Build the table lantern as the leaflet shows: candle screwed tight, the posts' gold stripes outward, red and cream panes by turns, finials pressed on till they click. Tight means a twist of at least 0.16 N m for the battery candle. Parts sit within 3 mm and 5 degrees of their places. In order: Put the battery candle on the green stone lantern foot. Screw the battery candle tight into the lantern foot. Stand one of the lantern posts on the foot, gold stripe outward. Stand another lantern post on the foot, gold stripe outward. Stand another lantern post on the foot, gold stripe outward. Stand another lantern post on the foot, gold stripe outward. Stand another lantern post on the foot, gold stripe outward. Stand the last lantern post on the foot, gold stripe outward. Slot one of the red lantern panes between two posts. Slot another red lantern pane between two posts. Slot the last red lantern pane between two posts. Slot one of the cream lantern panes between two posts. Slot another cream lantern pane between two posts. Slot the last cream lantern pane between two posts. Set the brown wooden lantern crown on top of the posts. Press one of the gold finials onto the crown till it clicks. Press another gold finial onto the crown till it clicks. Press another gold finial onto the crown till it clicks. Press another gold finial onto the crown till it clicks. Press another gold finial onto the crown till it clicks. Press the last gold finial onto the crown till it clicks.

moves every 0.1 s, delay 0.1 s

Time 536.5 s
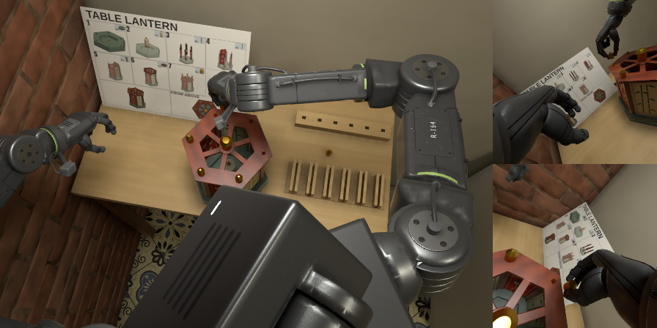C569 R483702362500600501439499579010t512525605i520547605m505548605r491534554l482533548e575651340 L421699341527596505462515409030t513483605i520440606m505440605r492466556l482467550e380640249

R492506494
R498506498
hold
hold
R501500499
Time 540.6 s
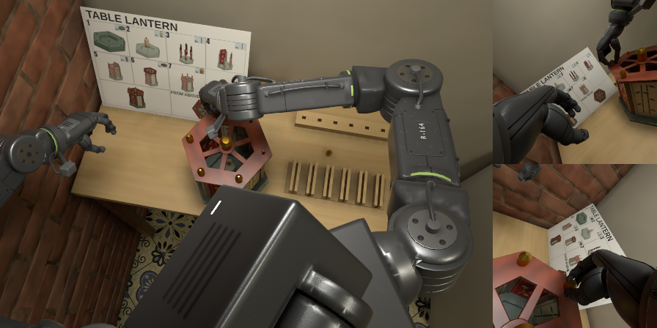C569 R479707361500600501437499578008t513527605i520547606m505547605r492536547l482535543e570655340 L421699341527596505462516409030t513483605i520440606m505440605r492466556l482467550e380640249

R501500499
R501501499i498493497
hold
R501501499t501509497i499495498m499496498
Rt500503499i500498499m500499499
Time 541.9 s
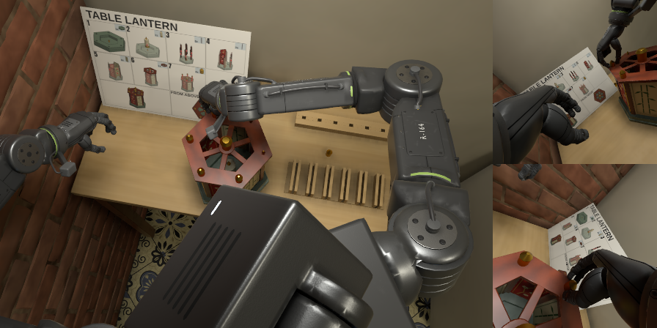C569 R479708361500600501437499578026t513519605i520558606m506558605r492535550l482534545e570655340 L421699341527596505462516409030t513483605i520440606m505440605r492466556l482467550e380640249

Rr500499504l501499503
Rr500499504l500499503
Rr500500502
hold
Ri500499500l500500501
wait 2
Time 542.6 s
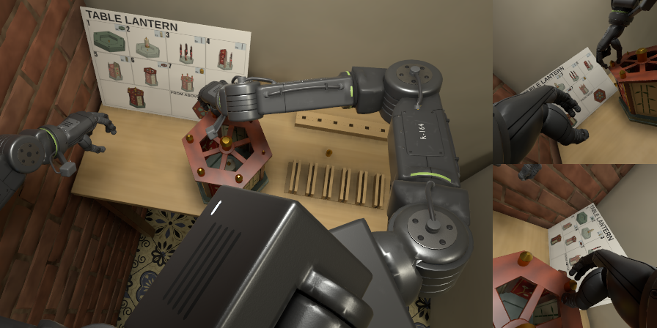C569 R479708361500600501437499578029t513518605i520560606m506561605r492534555l482533550e570655340 L421699341527596505462516409030t513483605i520440606m505440605r492466556l482467550e380640249

R502493499
R502487499
R505479500500498500500
R511476501500496500500
R523480504500491500500
R536490507500486500500e540484493
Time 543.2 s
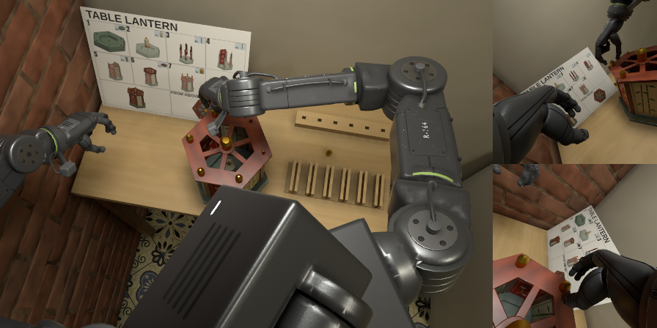C569 R481702361501600501435499576029t513518605i520560606m506561605r492534555l482533550e573652340 L421699341527596505462516409030t513483605i520440606m505440605r492466556l482467550e380640249

R551504510499480500500e553484486
R562517512499476500500e558485480
R568526510499474500500
R570532507500473501500
R568537501500474501500
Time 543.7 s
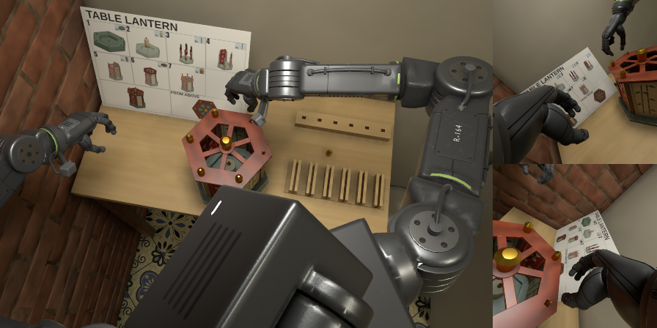C569 R501706364501600501417500555029t513518605i520560606m506561605r492534555l482533550e594646333 L421699341527596505462516409030t513483605i520440606m505440605r492466556l482467550e380640249

R566541496500475501500
R565544492500476500500
R564545490500477500500
R564546488500478500500
R563547486500479500500
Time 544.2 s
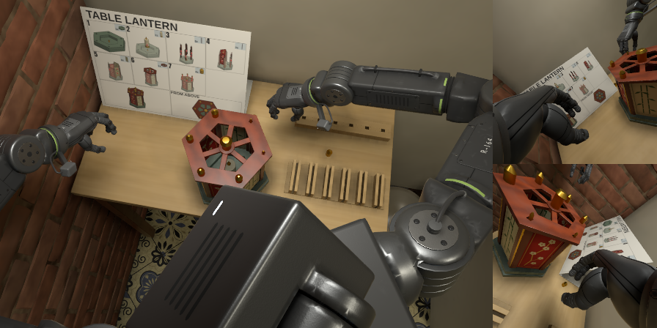C569 R526722362500600500403500525029t513518605i520560606m506561605r492534555l482533550e607646323 L421699341527596505462516409030t513483605i520440606m505440605r492466556l482467550e380640249

R563547485500480500500
R561547485500481500500
R554544486501484500500
R546541487501486500500
R534534490501490500500
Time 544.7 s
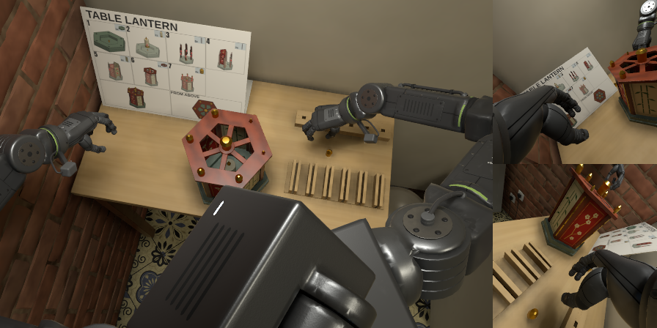C569 R549741357500600500400500501029t513518605i520560606m506561605r492534555l482533550e612651316 L421699341527596505462515409030t513483605i520440606m505440605r492466556l482467550e380640249

R522526493500493500500
R512516496
R505508498
hold
hold
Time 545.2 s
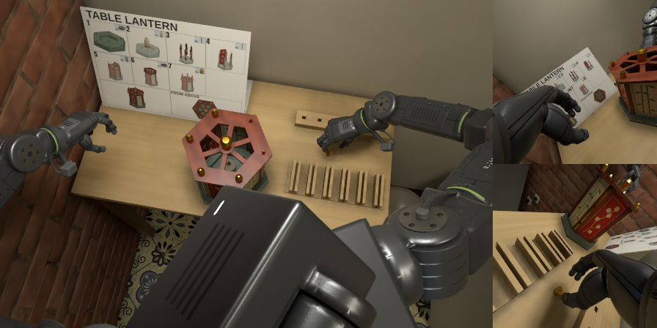C569 R556749355500600500400500493029t513518605i520560606m506561605r492534555l482533550e611655315 L421699341527596505462515409030t513483605i520440606m505440605r492466556l482467550e380640249

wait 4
R499499499
hold
hold
hold
R500504500
R500508500
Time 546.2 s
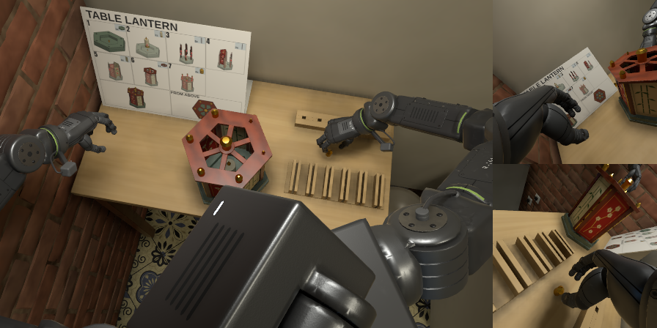C569 R556749355500600500400500493029t513518605i520560606m506561605r492534555l482533550e611655315 L421699341527596505462515409030t513483605i520440606m505440605r492466556l482467550e380640249

R499516501
R499521501e488513506
R499524500
R500523500
R500519499
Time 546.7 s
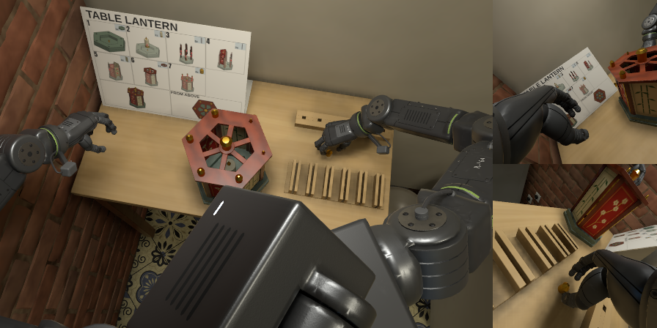C569 R556757355500600500400500493029t513518605i520560606m506561605r492534555l482533550e607660317 L421699341527596505462515409030t513483605i520440606m505440605r492466556l482467550e380640249

R500513500
hold
R500503499
hold
Rt500504500i500496500m500498501
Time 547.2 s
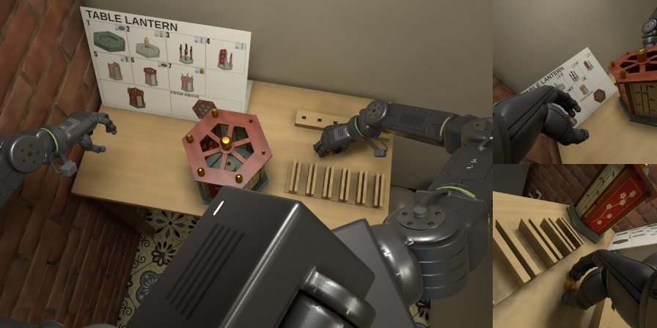C569 R556760356500600500400500493029t513518605i520560606m506561605r492534555l482533550e605663317 L421699341527596505462515409030t513483605i520440606m505440605r492466556l482467550e380640249

Rt500506500i500493500m500496501
Rm500495500
Rt500505500i500493500m500494500
Rt500505500i500493500m500494500
Rt500505500i500493500m500494500
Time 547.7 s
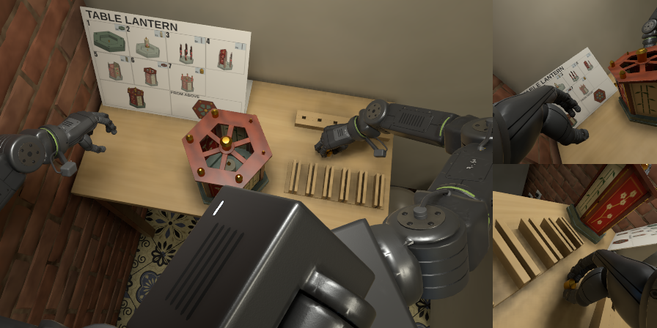C569 R556760356500600500400500493014t513526605i520551606m506554606r492534555l482533550e605663317 L421699341527596505462515409030t513483605i520440606m505440605r492466556l482467550e380640249

Rt500505499i500493499m500494499
Rt500500499i499498499m500494499
Rt500502499i499497499m500498499
Rt501505499i499496499r500500499l501500499
hold
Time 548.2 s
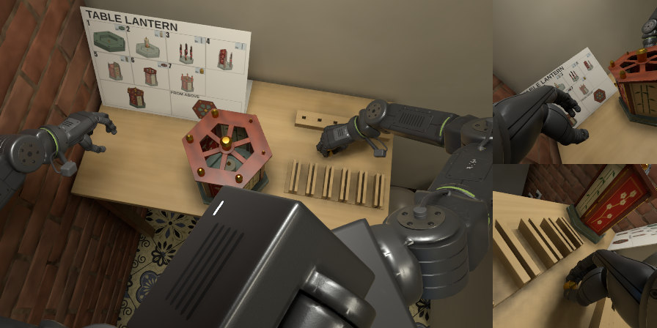C569 R556760356500600500400500493010t512525605i520547606m506549605r492534555l482533550e605663317 L421699341527596505462515409030t513483605i520440606m505440605r492466556l482467550e380640249

R500497499i499497499r500500498
R500494499
R500490499
R501487499
R501485499
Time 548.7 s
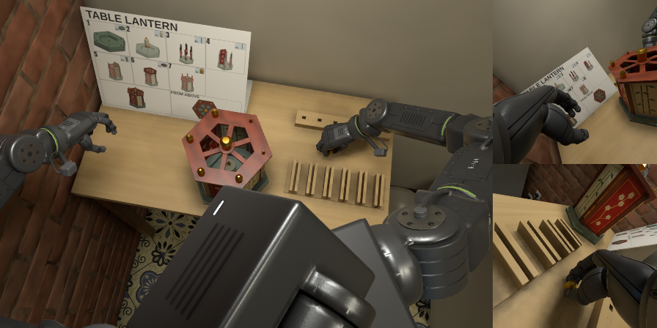C569 R556758356500600500400500493009t512526605i520548606m506550605r492534554l482533549e606661317 L421699341527596505462515409030t513483605i520440606m505440605r492466556l482467550e380640249

R501484499
R500485499
R500488499
R500492499
hold
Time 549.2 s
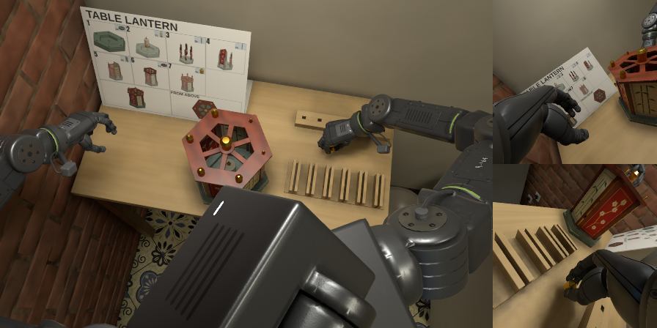C569 R556753356500600500400500493009t512526605i520548606m506550605r492534554l482533549e609658316 L421699341527596505462515409030t513483605i520440606m505440605r492466556l482467550e380640249

hold
hold
hold
R494492499
R487484499
R475471499
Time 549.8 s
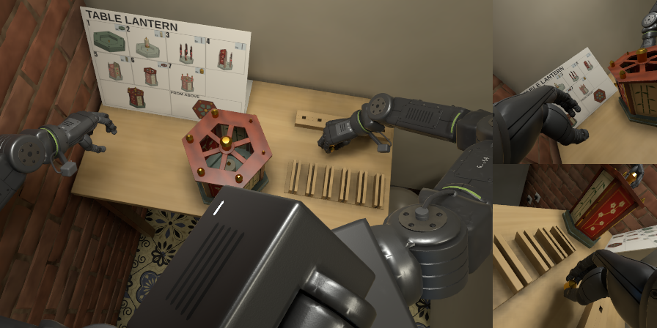C569 R554751356500600500400500493009t512526605i520548606m506550605r492534554l482533549e609657316 L421699341527596505462515409030t513483605i520440606m505440605r492466556l482467550e380640249

R466460499
R457450499e499477512
R452444499499500500500
R449440499
R448439498
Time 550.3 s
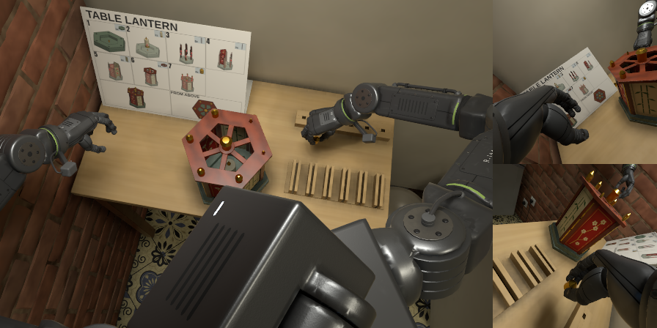C569 R539733356500600500400500493009t512526605i520548606m506550605r492534554l482533549e609649320 L421699341527596505462515409030t513483605i520440606m505440605r492466556l482467550e380641249

R447439498
R446441498
R444443498499500500500
R441447499e470487527
R442454499e465489528
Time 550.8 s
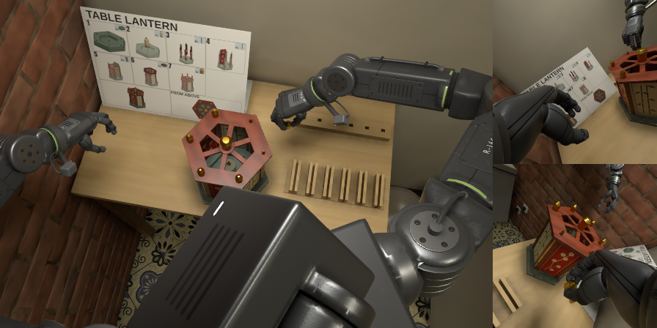C569 R518711356501600499400501493009t512526605i520548606m506550605r492534554l482533549e602643328 L421699341527596505462515409030t513483605i520440606m505440605r492466556l482467550e380641249

R445464499e465489526
R456477498
R467489498
R481499498
R491504499
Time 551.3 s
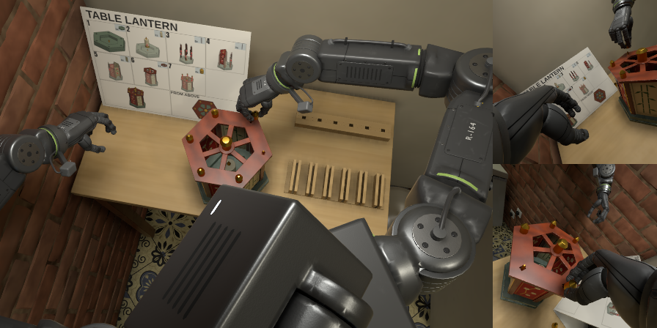C569 R501702356501600498400501493009t512526605i520547606m506550605r492534554l482533549e591641336 L421699341527596505462515409030t513483605i520440606m505440605r492466556l482467550e380640249

R498505499
hold
hold
hold
hold
hold
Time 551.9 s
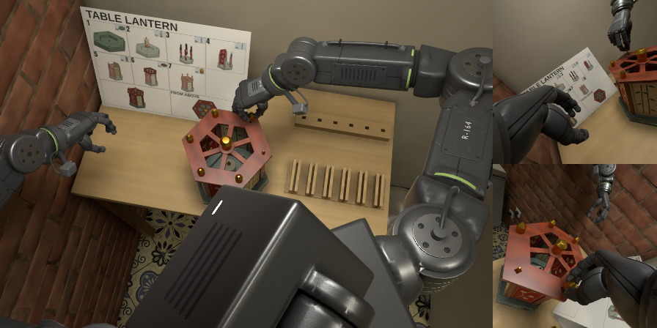C569 R500704356500600498400500493009t512526605i520547606m506550605r492534554l482533549e591642336 L421699341527596505462515409030t513483605i520440606m505440605r492466556l482467550e380640249

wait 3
R501501499
R501502499
hold
R501502499
R501503499
R501504499
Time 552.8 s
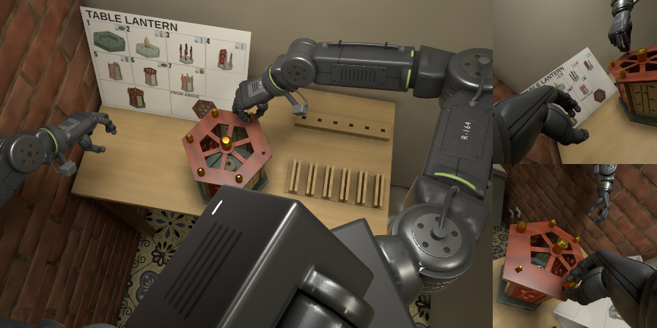C569 R500705356500600498400500493009t512526605i520547606m506550605r492534554l482533549e591642336 L421699341527596505462515409030t513483605i520440606m505440605r492466556l482467550e380640249

R501504499
R501504499
R501503499
hold
hold
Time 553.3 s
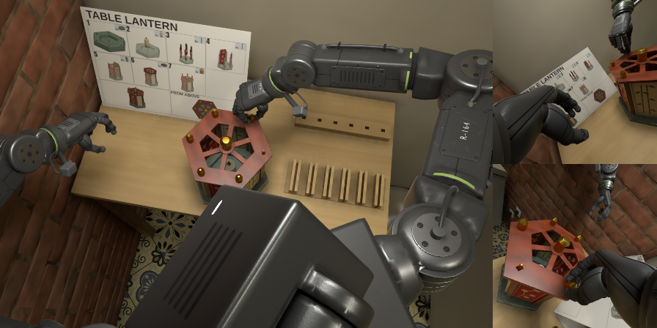C569 R500706356500600498400500493009t512526605i520547606m506550605r492534554l482533549e590643336 L421699341527596505462515409030t513483605i520440606m505440605r492466556l482467550e380640249

hold
R501501499t500507498l500501499
R500502499t500511497i499494498m499496498r500500498
R500503499t501513496i499493498m499495498l500500498
R500504499r500500498l500500498
R501504499t502508498i499495499m500496499r500500498
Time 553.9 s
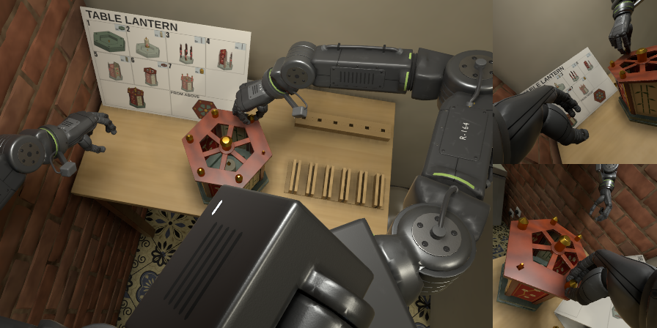C569 R500707356501600498400500493007t511528604i521547606m505550605r492534552l482533547e590643336 L421699341527596505462515409030t513483605i520440606m505440605r492466556l482467550e380640249

R501504499i498495498r500500498l500500498
R501504499r500500498
R501504499t502509498i498494498l500501498
Rt503511497m500496498r500501498
R501503499499500500500t503512496i499494498
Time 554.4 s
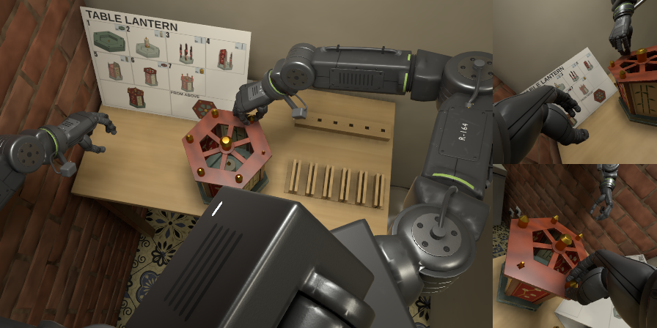C569 R500708356500600499400500493007t511528605i520547606m505549605r492534549l482534545e590644336 L421699341527596505462516409030t513483605i520440606m505440605r492466556l482467550e380640249

R501501499l500501499
R501499499r499501499l500501499
R501497499
R501495499
hold
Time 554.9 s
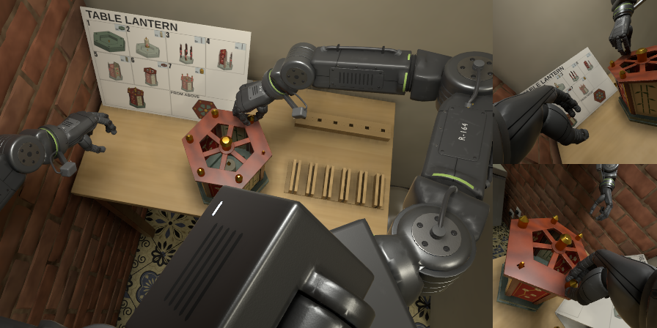C569 R500708356500600498400500493007t512528604i521547606m505549605r491535548l482535543e590644336 L421699341527596505462515409030t513483605i520440606m505440605r492466556l482467550e380640249

Rt502508498i498495498m500497499r500501499
Rr500501500
Rt503510498i498494498m500496499
Rt503511497i499493498m500495498
hold
Ri498492497r500500499
R500500499t502511496
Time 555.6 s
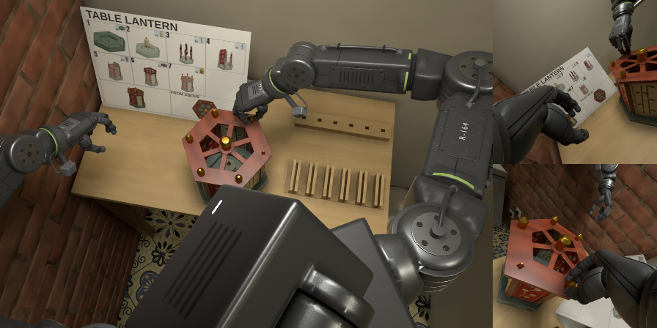C569 R500707356500600498400500493007t512528605i521547606m505549605r491536547l482535543e590643336 L421699341527596505462515409030t513483605i520440606m505440605r492466556l482467550e380640249

R500501499
hold
R501501499t502509497i499495498m500496498
Rt501503500i500498500m500499500
Rt500499500i500501500m500501500
Rt500499500i499501500m500502500
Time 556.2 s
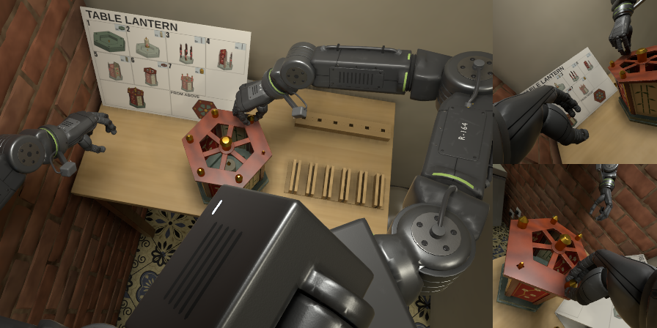C569 R500708356500600498400500493009t512527605i521547606m505550605r491536547l482535543e590644336 L421699341527596505462515409030t513483605i520440606m505440605r492466556l482467550e380640249

Rt500498500i500502500m500502500
Rt500498500i500503500m500503500
Rt500495500i500507499m500506500r500499501l500500501
Rt501491500i499513499m500510500l500500502
Rt501494500i499510500m500507500r500498505l500499503
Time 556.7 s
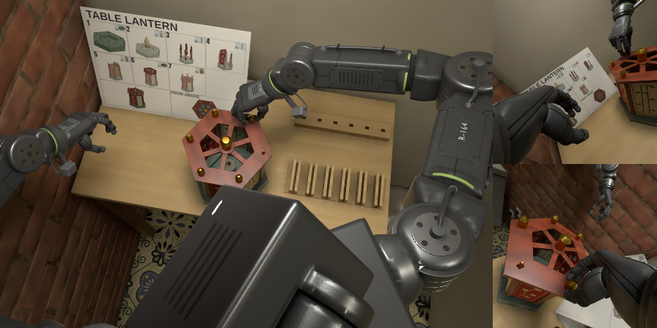C569 R500708356500600498400500493022t512521605i521555605m506557605r491535548l481535544e590644336 L421699341527596505462515409030t513483605i520440606m505440605r492466556l482467550e380640249

Ri499506500r500499504l501498505
hold
Rr500500502l500499502
Rl500500501
Rr500500502l500500501
hold
Rr500500502
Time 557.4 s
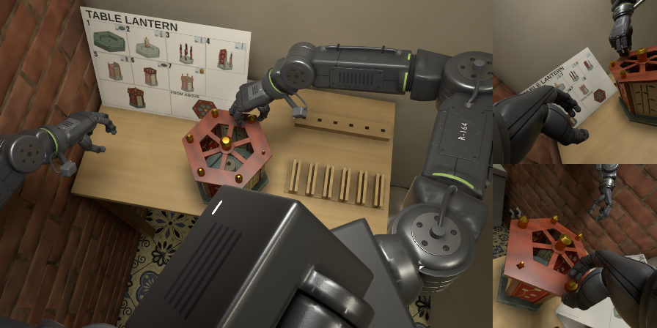C569 R500708356500600498400500493030t513518605i520561605m506560605r492534554l482533549e590644336 L421699341527596505462515409030t513483605i520440606m505440605r492466556l482467550e380640249

Rl501500501
hold
Rr500500501
R501498499
R501494498
R501487499
R504479499500503500500
R509474501499507500500
R521475504497516500500
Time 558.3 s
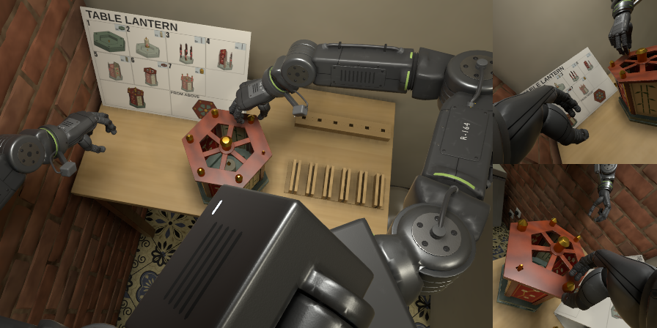C569 R501704356500600498400500494030t513518605i520561605m506560605r492534555l482533550e592642335 L421699341527596505462515409030t513483605i520440606m505440605r492466556l482467550e380640249

R533483508496524500500
R542498512494532501500e535491478
R544515515493536502500e531497478
R534534516493534502500e519505485
R521550517494529502500
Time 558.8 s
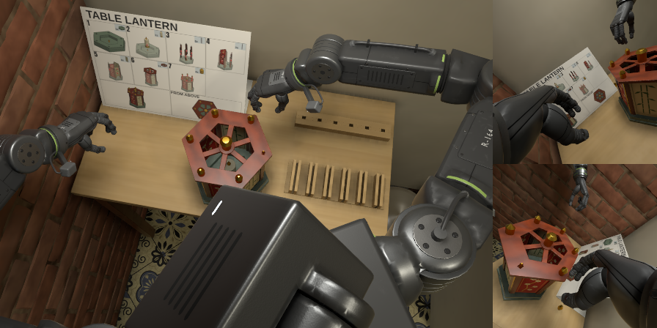C569 R513702360497600491404500529030t513518605i520561605m506560605r492534555l482533550e603639328 L421699341527596505462516409030t513483605i520440606m505440605r492466556l482467550e380640249

R508561517495523502500
R500569518496519502500
R494571520496517503500
R491569523496518503500
R487563530496522504500
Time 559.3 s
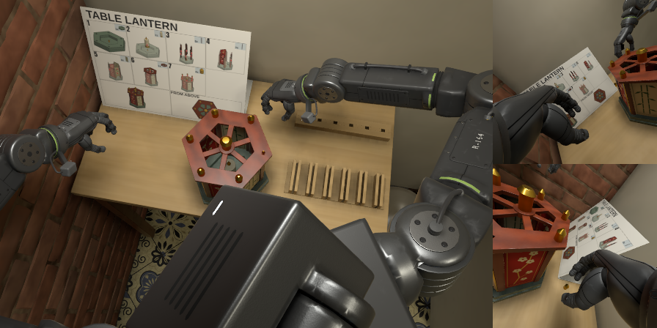C569 R516726367491598485417500556030t513518605i520561605m506560605r492534555l482533550e597650330 L421699341527596505462515409030t513483605i520440606m505440605r492466556l482467550e380640249

R483555537496526505500
R481546539496527505500
R481537538497525505500
R484529529498520504500
R488521519500514502500e472519502
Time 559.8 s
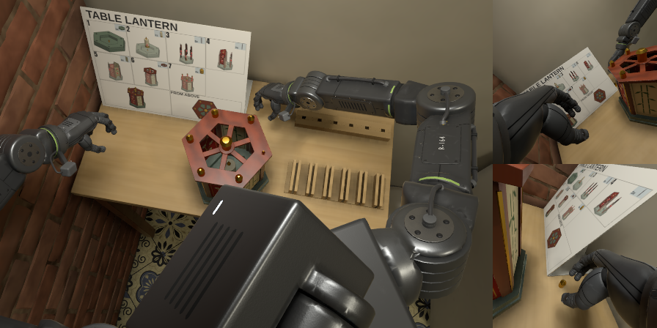C569 R509745381480597484439501579030t513518605i520561605m506561605r492534555l482533550e582663333 L421699341527596505462515409030t513483605i520440606m505440605r492466556l482467550e380640249

R493514509500508501500e482511501
hold
hold
hold
hold
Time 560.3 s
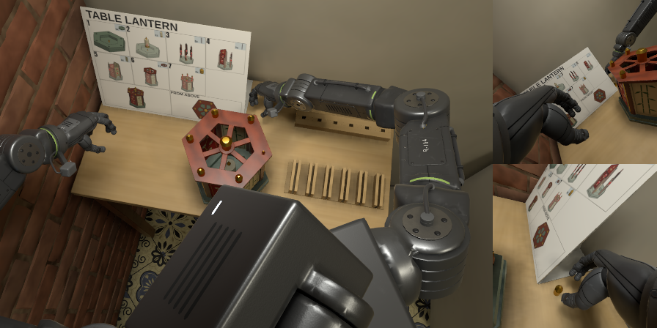C569 R507749385477596485447500585030t513518605i520561605m506560605r492534555l482533550e578666333 L421699341527596505462515409030t513483605i520440606m505440605r492466556l482467550e380640249

hold
R500499499
R499501499
R498505499
R497511498
R496517497
R495521496
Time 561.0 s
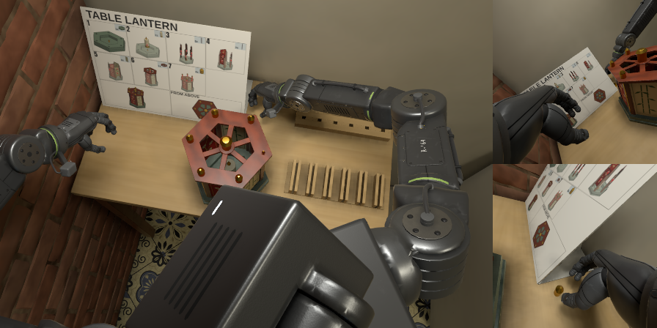C569 R506752385477596485447500585030t513518605i520561605m506560605r492534555l482533550e576668333 L421699341527596505462515409030t513483605i520440606m505440605r492466556l482467550e380640249

R494522496
R495520496
R496515496
R499509497
R499504498
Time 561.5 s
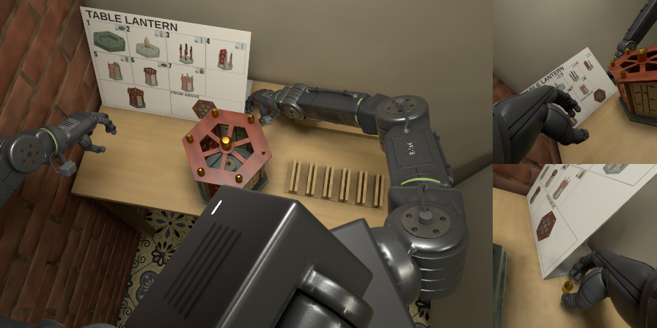C569 R504759384477596485447501585030t513518605i520561605m506560605r492534555l482533550e571671332 L421699341527596505462515409030t513483605i520440606m505440605r492466556l482467550e380640249

hold
hold
Rt500506500i500495500m500495500
hold
Rt500506500i500494500m500495500
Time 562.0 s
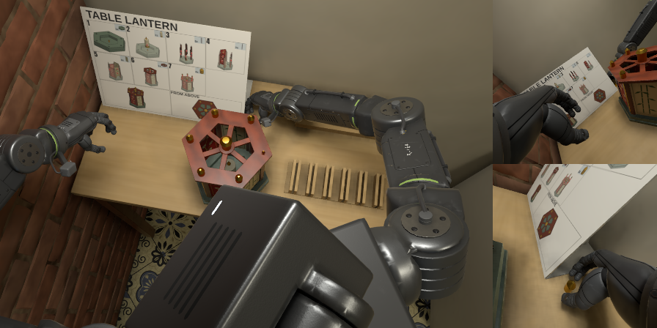C569 R504760384477596485447500585025t513521605i520559606m506558605r492534555l482533550e570672332 L421699341527596505462515409030t513483605i520440606m505440605r492466556l482467550e380640249

Rt500505500i500494500m500495500
Rt500505500i500494500m500495500
Rt500505500i500494500m500495500
Rt500505500i500494500m500495500
Rt500502499i500498499m500499499
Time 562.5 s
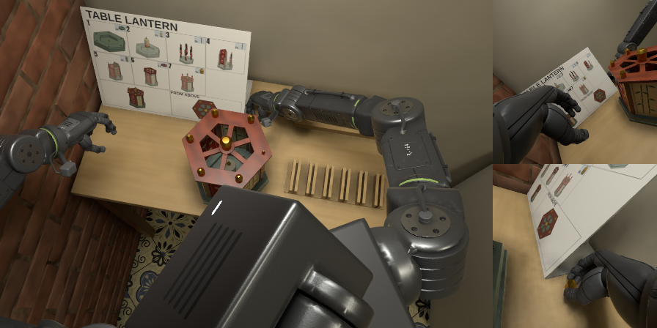C569 R504760384477596485447500585011t513527605i520551606m506551606r492534555l482533550e570672332 L421699341527596505462515409030t513483605i520440606m505440605r492466556l482467550e380640249

Rt500504499i500498499m500499499r500500499l500500499
hold
Rr500500498l500500498
hold
R501497498
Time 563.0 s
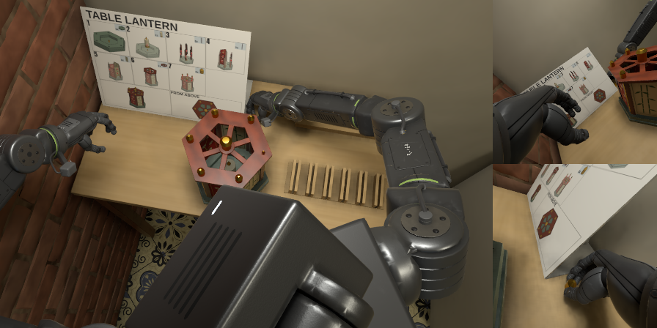C569 R504760384477596485447500585010t513527605i520550606m506551605r492534554l482533549e570672332 L421699341527596505462515409030t513483605i520440606m505440605r492466556l482467550e380640249

R502495499
R503490500
R504485501
R505480501
R505477501
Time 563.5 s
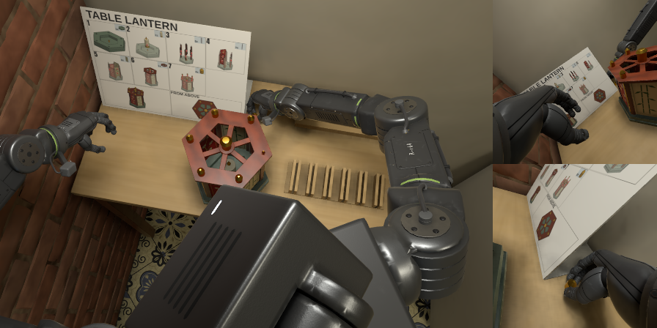C569 R504758384477596485447500585010t512527605i520550606m506551605r492534553l482533548e573670332 L421699341527596505462515409030t513483605i520440606m505440605r492466556l482467550e380640249

R506476501
R506476502
R506479501
R504483501
R503488500
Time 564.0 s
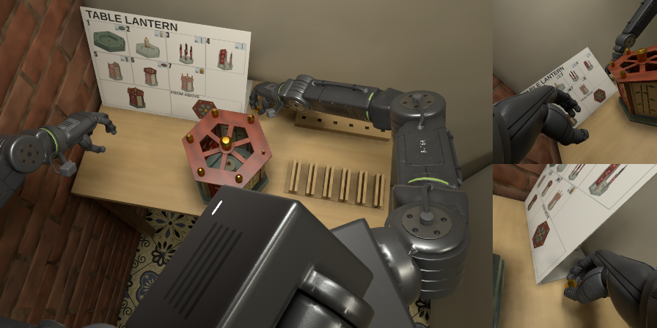C569 R506750385477596485447500585010t512527605i520550606m506551605r492534553l482533548e578667332 L421699341527596505462515409030t513483605i520440606m505440605r492466556l482467550e380640249

hold
hold
hold
hold
R502491494500499500500
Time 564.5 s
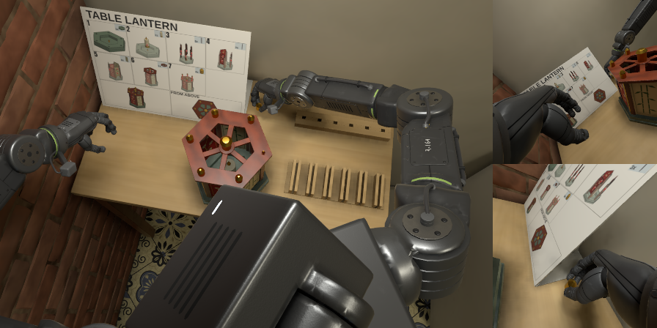C569 R507747386477596485447500585010t512527605i520550606m506551605r492534553l482533548e579665333 L421699341527596505462515409030t513483605i520440606m505440605r492466556l482467550e380640249

R503481489500497500500
R504467481500494500500e523480500
R506454474500491500500
R507444468500489500500
R508437463500488500500
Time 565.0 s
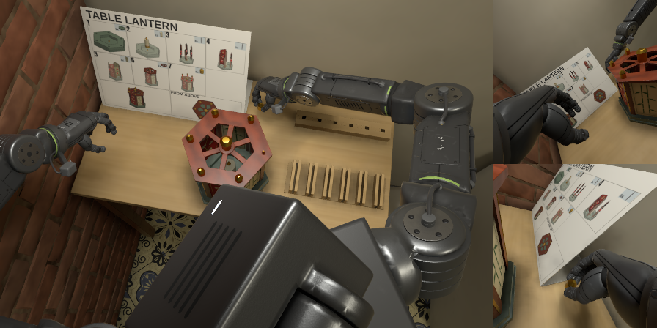C569 R508735379478596484441500580010t512527605i520550606m506551605r492534553l482533548e588658332 L421699341527596505462515409030t513483605i520440606m505440605r492466556l482467550e380640249

R508433461500487500500
R508432459500486500500
R506435456499483500500
R504440452499479500500
R500450445499474500500e518475492
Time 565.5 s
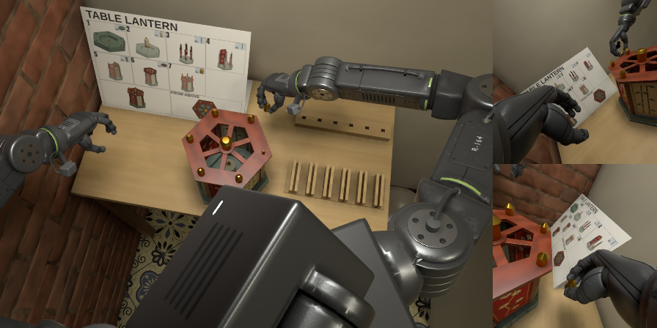C569 R511710364482597481427499568010t512527605i520550606m506551605r492534553l482533548e602646328 L421699341527596505462515409030t513483605i520440606m505440605r492466556l482467550e380640249

R496460439499471500500e511480495
R492474436499470499500
R491486439499473499500
R492498449499478500500
R494506462499484500500
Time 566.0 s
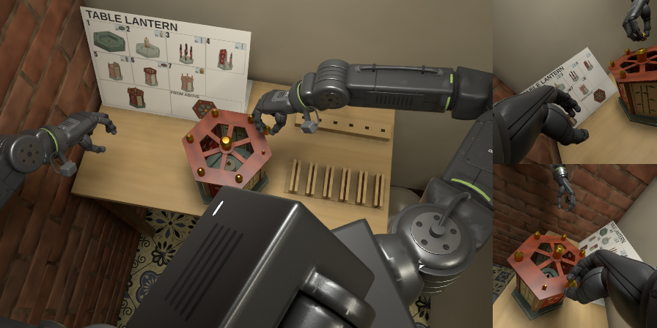C569 R509700344490597477409500541010t512527605i520550606m506551605r492534553l482533548e605641326 L421699341527596505462515409030t513483605i520440606m505440605r492466556l482467550e380640249

R496510476
R498510487
R499507494
hold
hold
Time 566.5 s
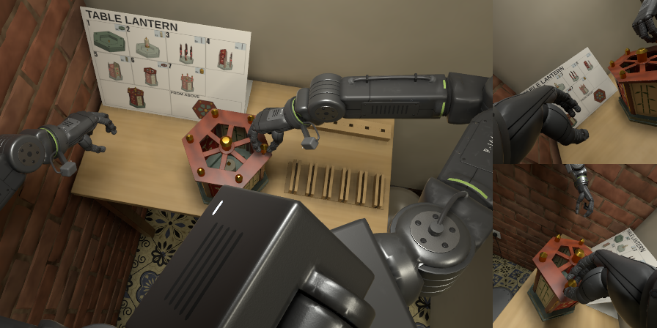C569 R507704336492596475405501531010t512527605i520550606m506551605r492534553l482533548e604643326 L421699341527596505462515409030t513483605i520440606m505440605r492466556l482467550e380640249

hold
R501500499
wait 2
R501501499
R501502499
hold
R501502499
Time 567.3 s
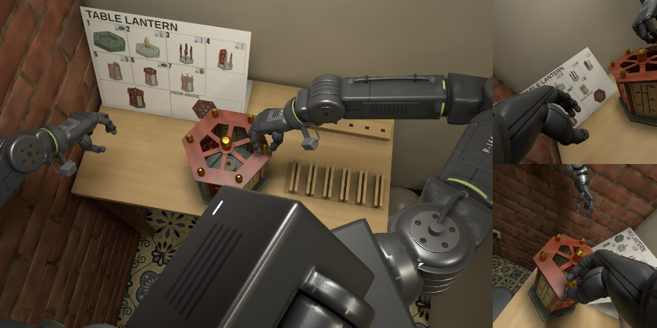C569 R508704336492596475405501531010t512527605i520550606m506551605r492534553l482533548e604643326 L421699341527596505462515409030t513483605i520440606m505440605r492466556l482467550e380640249

R501503499
R501504499
R500504499
R500504499
hold
